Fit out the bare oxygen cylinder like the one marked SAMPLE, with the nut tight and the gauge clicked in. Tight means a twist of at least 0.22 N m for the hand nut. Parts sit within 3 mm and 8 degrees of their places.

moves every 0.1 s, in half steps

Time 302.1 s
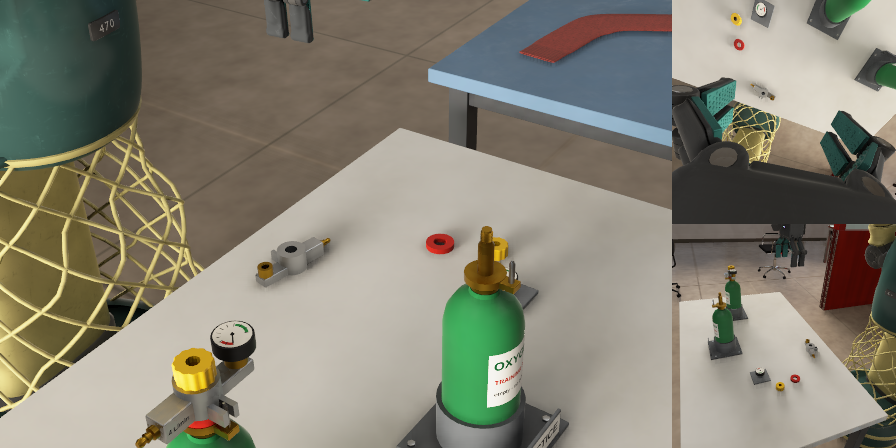C534 R492599505500600500448500414112e392484538

R500500500500500500460
R503510506500500500460
R510528514500500500460
R521550521500500500474
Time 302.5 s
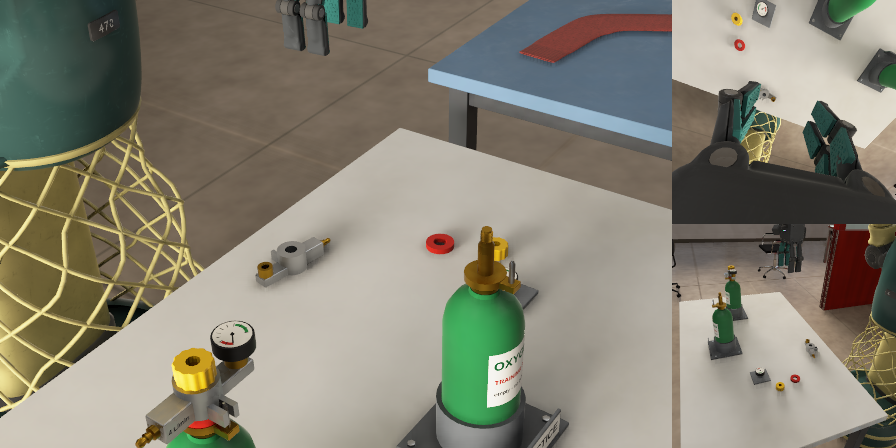C534 R494603507500600500448500414065e394485539

R532570531
R536582535500502500500
R534588535
R533590537
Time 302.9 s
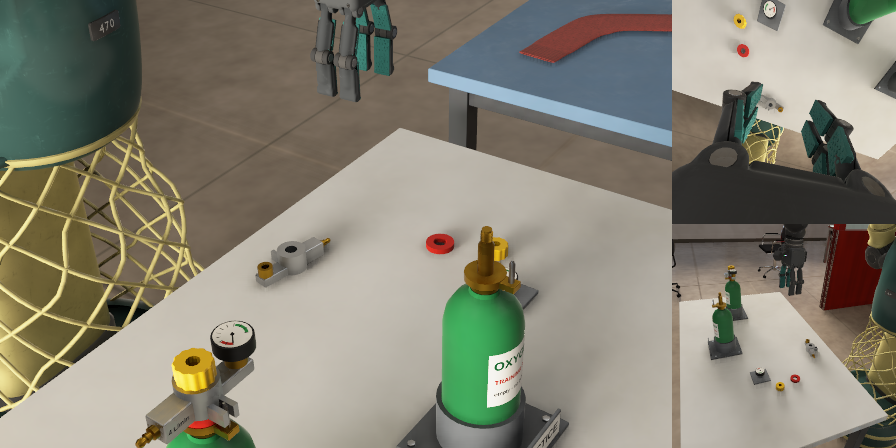C534 R501622514499600500447500415063e408490540

R535590539500502498500
R535586541
R537582541500502500500
R537580539
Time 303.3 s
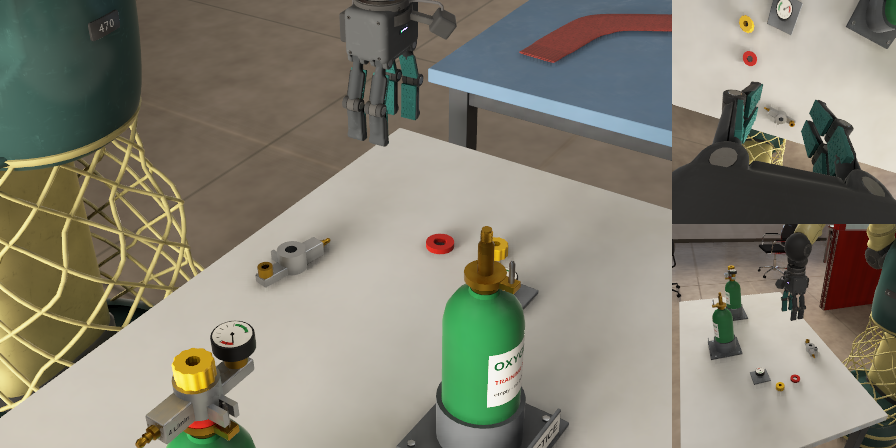C534 R510641523499600500446500416063e424498542

R537580539500502498500
R537582539
R539584538
R538588535500502498500
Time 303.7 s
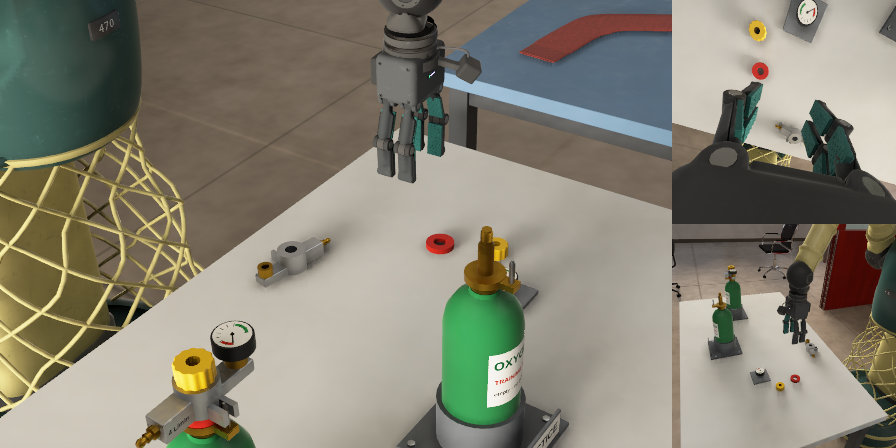C534 R518659531500600500445500416063e439509546

R530588534
R526584534
R524582533498502500500e552558501
R526580530e548560490
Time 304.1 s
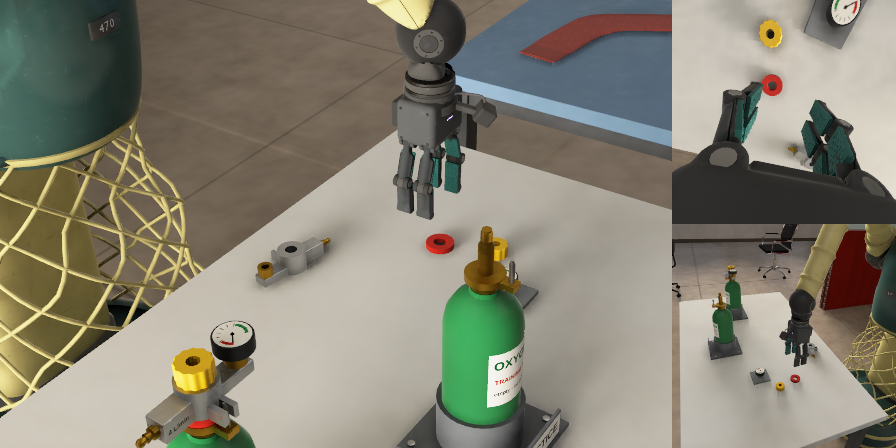C534 R524678539499600500444499417063e452522548

R527580526500502498500e545562482
R520568519e535552481
R509550511
R503528505
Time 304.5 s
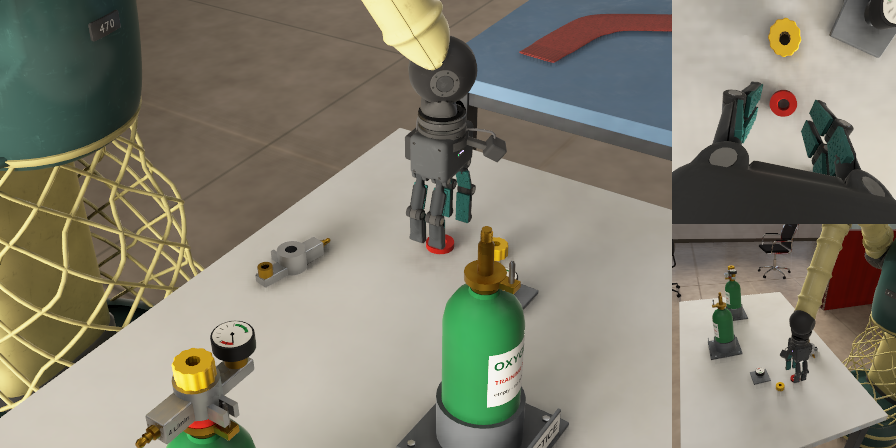C534 R528692542500600500444500417063e460534545

R500512502
hold
hold
R498500500
R498510502
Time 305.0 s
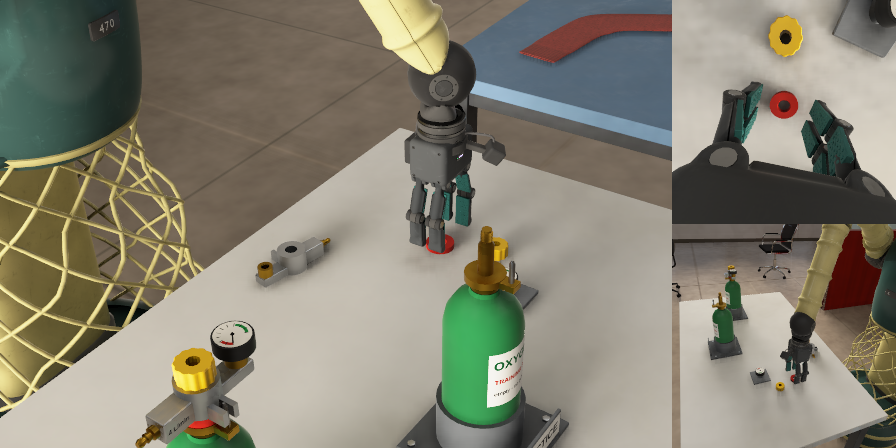C534 R528693542500600500444500417063e461535545

R498520502
R498524502
R498522502
hold
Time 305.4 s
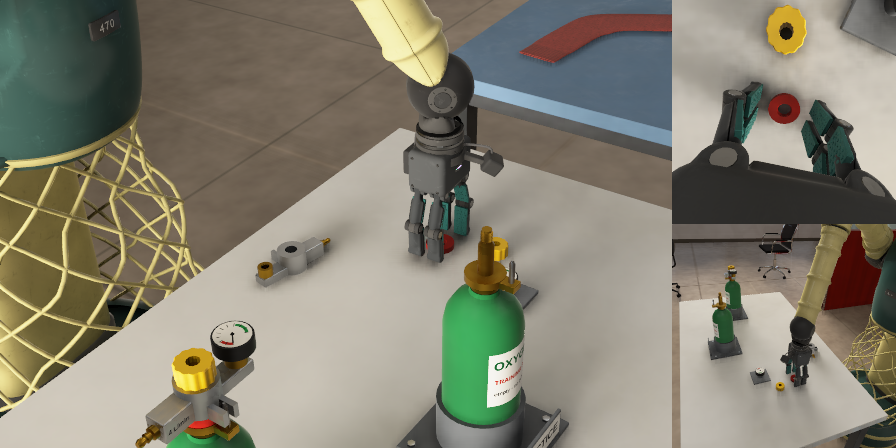C534 R527698543500600500444500417063e463538545

hold
R500500500500500500460
R500500500500500500460
R500500500500500500460
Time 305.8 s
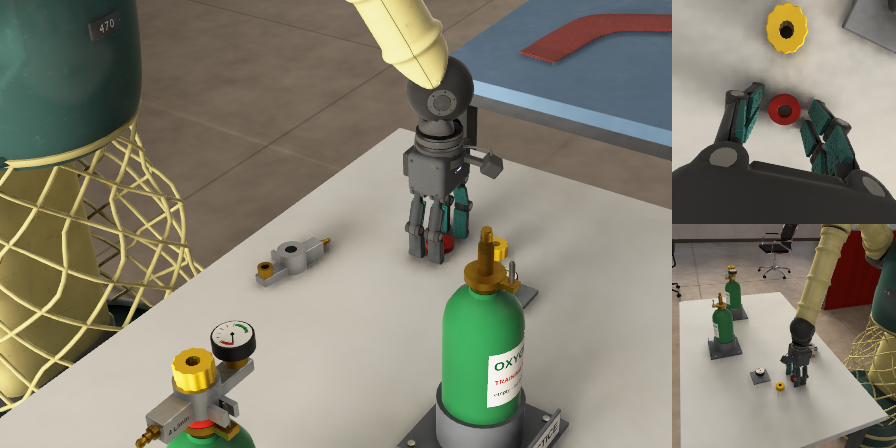C534 R527698543500600500444500417053e463538545

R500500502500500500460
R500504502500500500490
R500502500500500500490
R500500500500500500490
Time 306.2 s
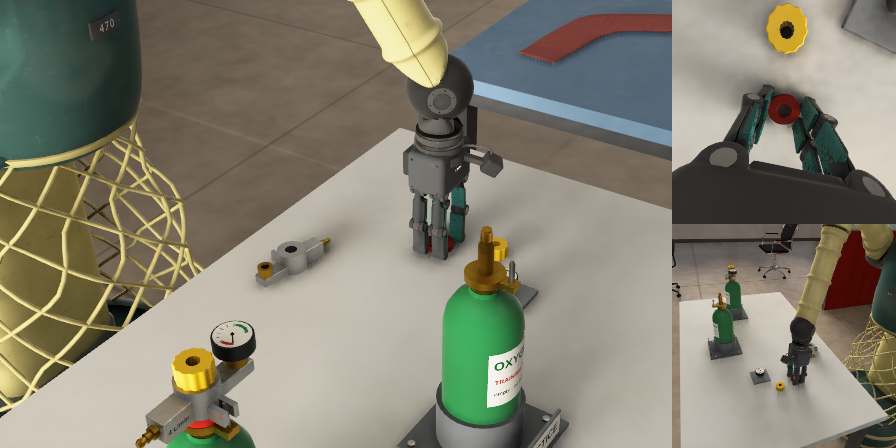C534 R527698543500600500444500417038e463538545

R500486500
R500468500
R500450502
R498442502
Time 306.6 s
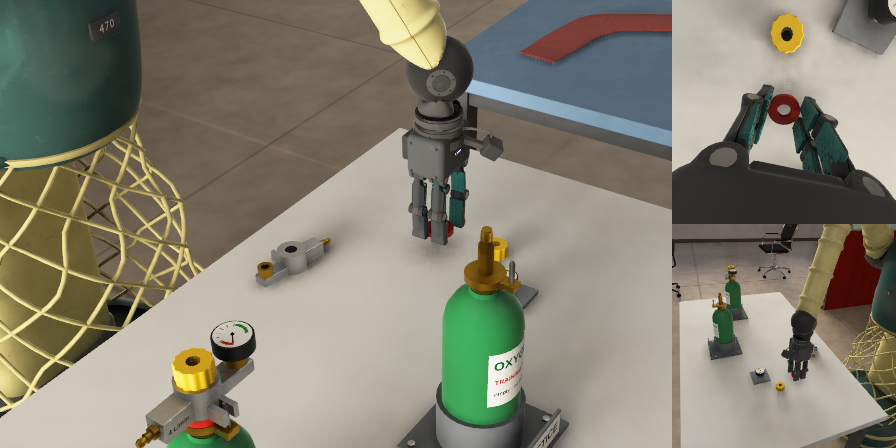C534 R527690543501600500444500417038e460534546

R500448500
R500464498
R500482498
hold
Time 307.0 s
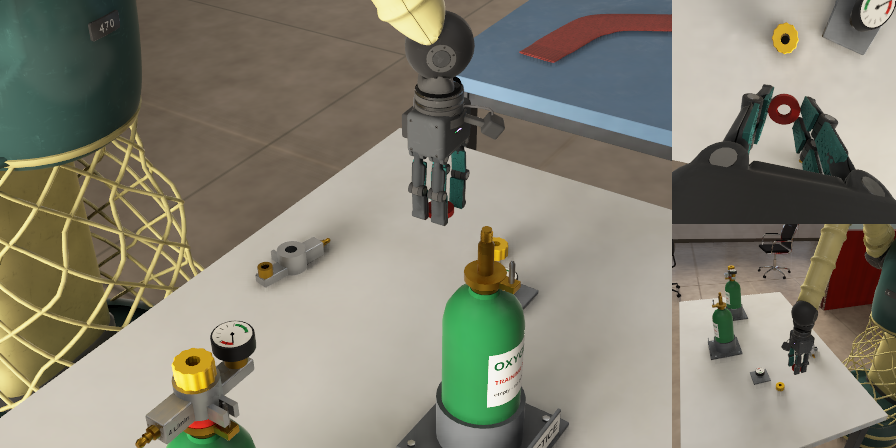C534 R527683543500600500444500417038e456528546

hold
R500486484
R499468462
R498452439
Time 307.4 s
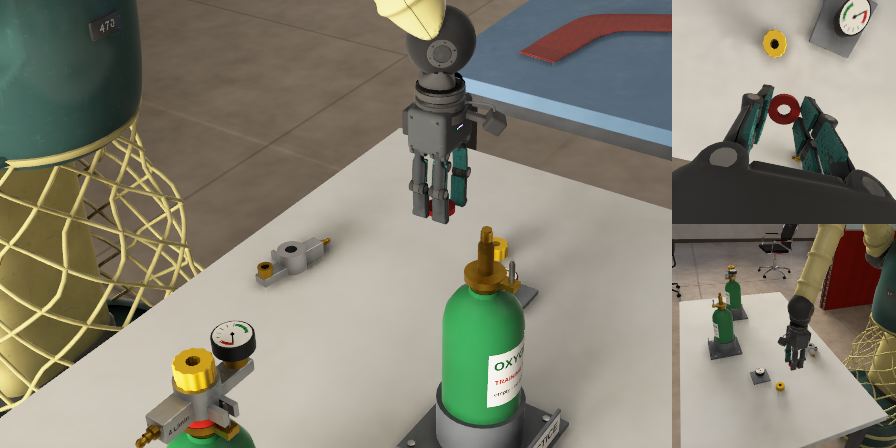C534 R527679537500600500444500417038e454526543

R498444423
R501438415500502502500
R505434416
R505430418500502500500
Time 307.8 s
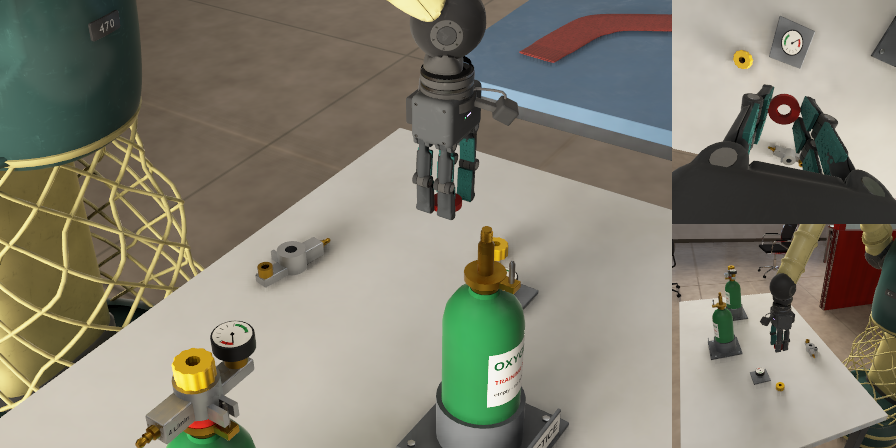C534 R527664519500600500443500418038e446520533

R505430420500502500500e460478450
R507430418
R507432416500502500500
R507436416
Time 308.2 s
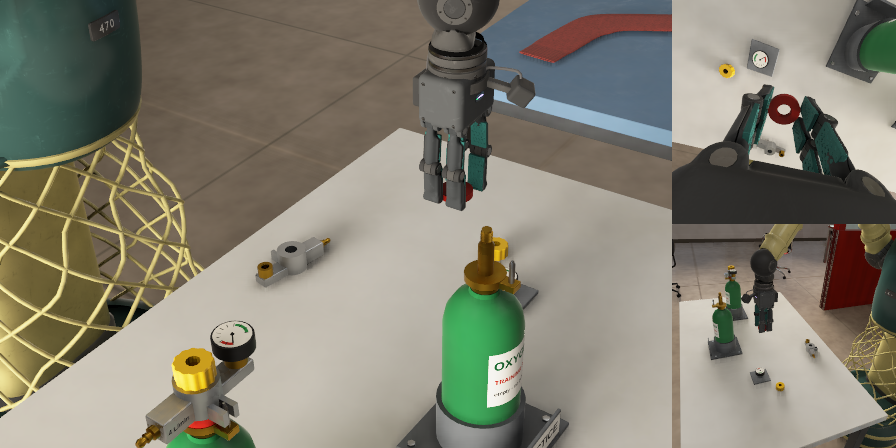C534 R529649500500600501442501419038e438516522

R505438416498502500500
R501438415
R501438415500502500500
R501438417
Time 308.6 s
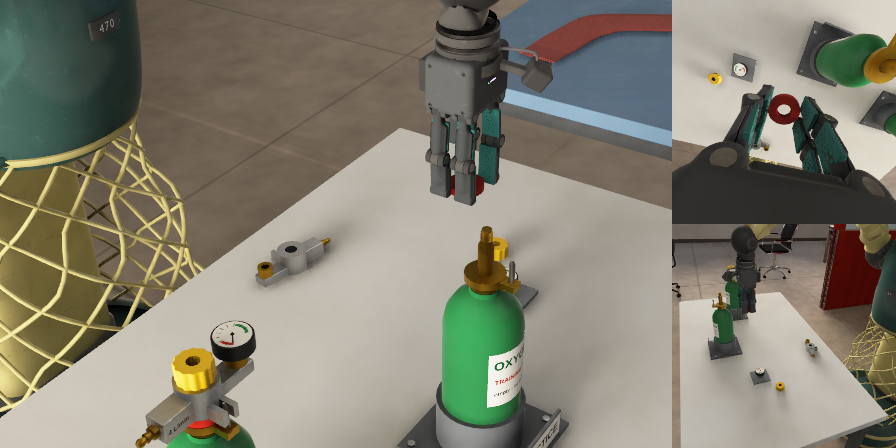C534 R529635482500600501441501420037e432515514

R503438418
R506440412498502502500
R504448410
R504466410500502500500
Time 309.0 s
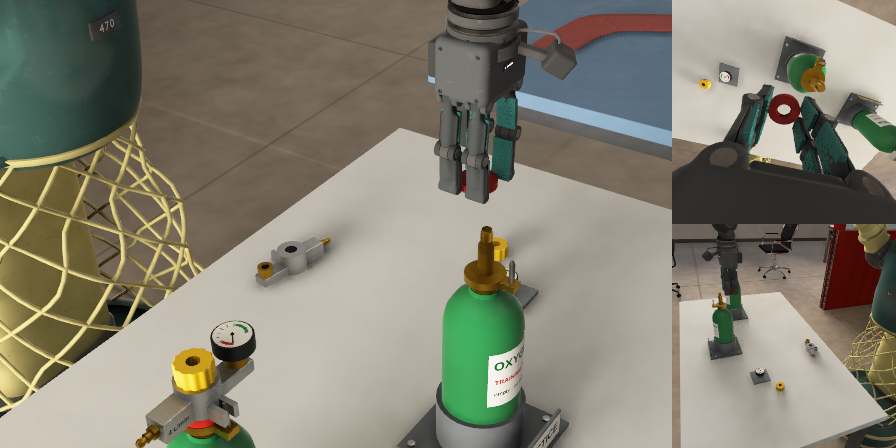C534 R530623462500600500440500420037e428517506

R503488416
R502510442
R502522470
R503518490
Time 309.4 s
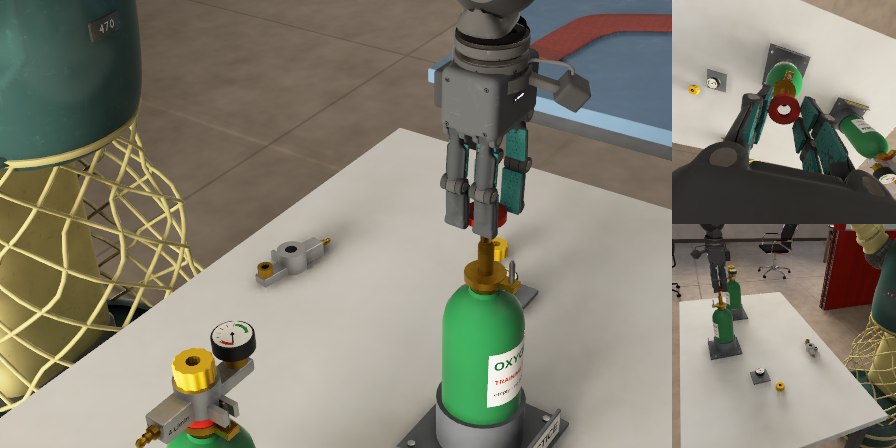C534 R530625451500600501440500420037e429522499

hold
hold
hold
R500510502
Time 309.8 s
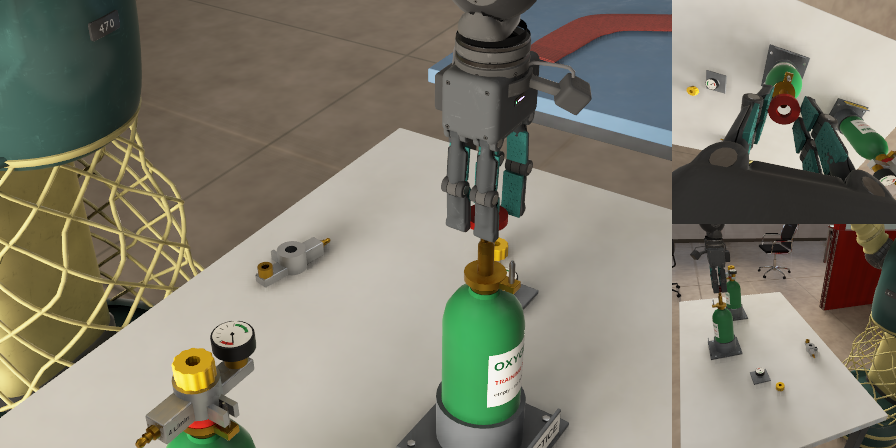C534 R530626451500600500439500420037e430523499

R500518502
R500522500498500500500
R500524500
R500528500e504512488
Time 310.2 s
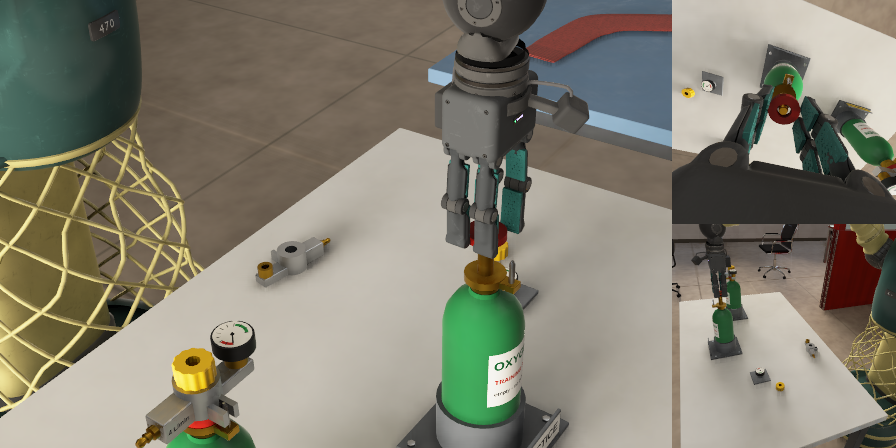C534 R530631451500600500439500420037e431524499

R500532502
R500534502
R500536502
R502528502
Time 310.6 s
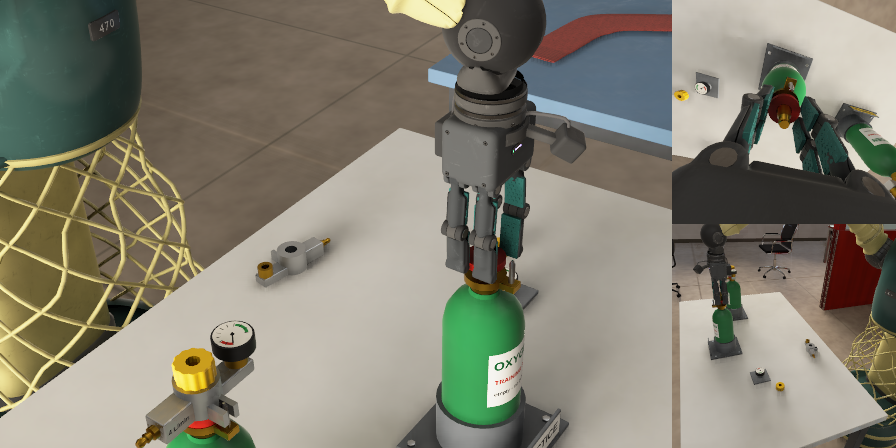C534 R530639451500600500440500420037e432527497

R502522500
hold
hold
R500500502
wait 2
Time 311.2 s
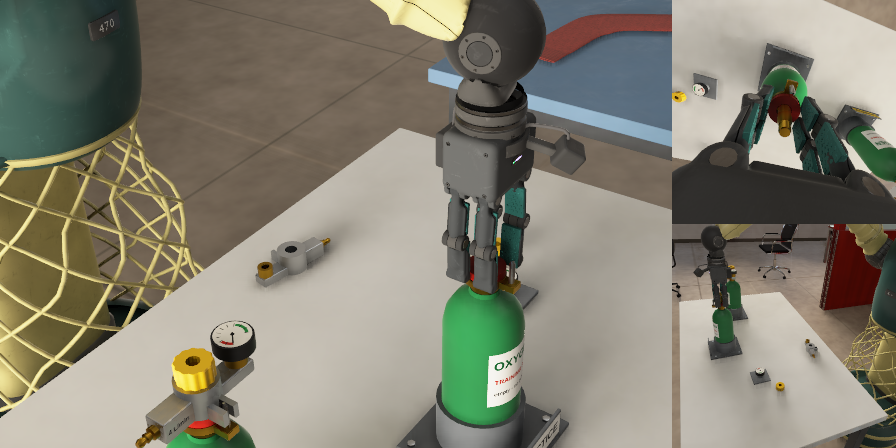C534 R530641451500600500439500420037e433528497

hold
R500500500500500500526
hold
hold
hold
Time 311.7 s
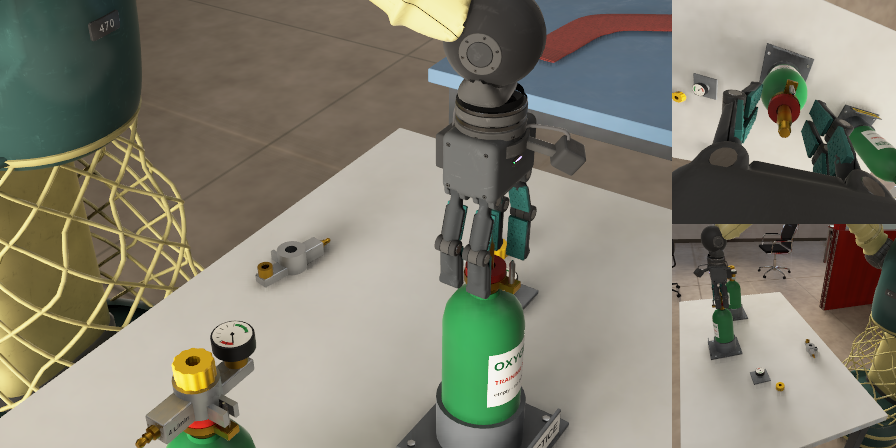C534 R530641451500600500439500420064e433528497

hold
hold
R500488502
R499466506
R494452515
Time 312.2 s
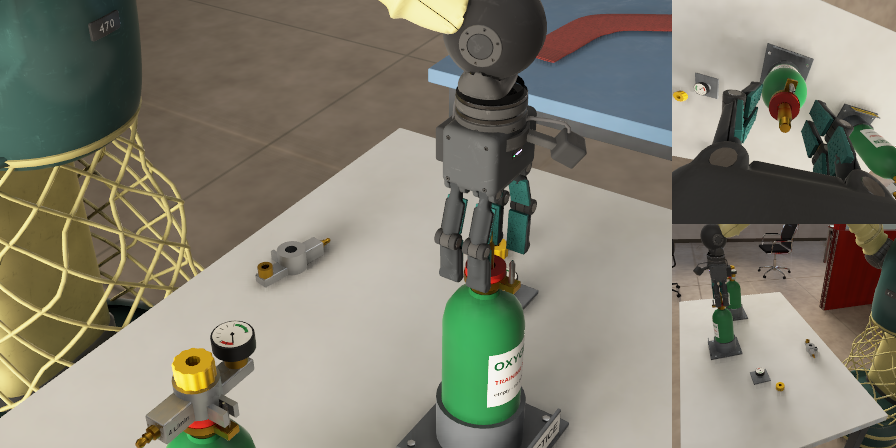C534 R530638451500600500439500420064e432527498

R482454530
R468478546500494500500
R457510565500484500500
R450534572502474500500
